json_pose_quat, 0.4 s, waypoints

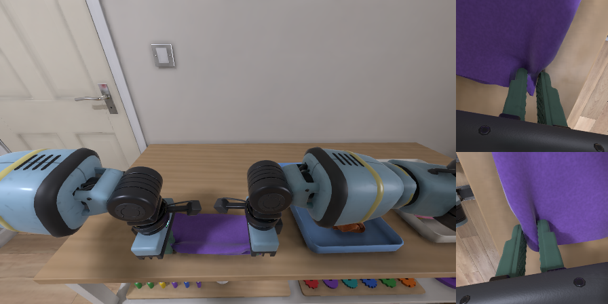R 444 -66 787, 2 2 -100, 100 2 2, 15. L 448 151 781, 9 -2 -100, -100 -2 -9, 12. Base. Head 0 32. Camera 245 0 1188, 85 0 -53, 0 -100 0
{"right": {"position": [0.444, -0.066, 0.787], "rotation": [0.000, -0.700, -0.714, -0.012], "gripper": 0.015}, "left": {"position": [0.448, 0.151, 0.781], "rotation": [0.024, -0.712, 0.700, -0.038], "gripper": 0.012}, "base": [0.000, 0.000, 0.000], "head": [0.000, 0.559]}

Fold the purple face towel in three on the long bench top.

{"right": {"position": [0.445, -0.067, 0.786], "gripper": 0.007}, "left": {"position": [0.454, 0.152, 0.780], "rotation": [0.018, -0.712, 0.701, -0.033], "gripper": 0.007}}
